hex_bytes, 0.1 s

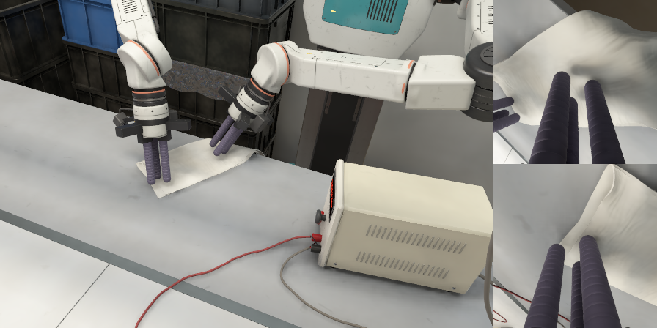R -144 549 638, 11 94 -33, -31 34 89, 20. L -23 547 754, -49 87 -9, 79 48 38, 19. Camera 569, 5 62 79, 100 -8 0

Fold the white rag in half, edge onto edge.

78978582C7F37CE778D338088397EE7FC8127DBD36
